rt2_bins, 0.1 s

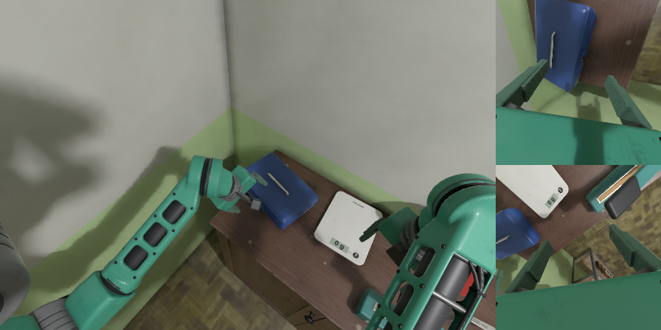R 548 47 280, 0 0 -100, 0 -100 0, 104. L 395 364 174, 47 8 -88, -86 -15 -48, 104. Base. Camera 234 64 806, 27 52 -81, 89 -46 0

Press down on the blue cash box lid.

1 128 128 128 128 128 128 0 128 128 128 128 128 128 0 128 128 128
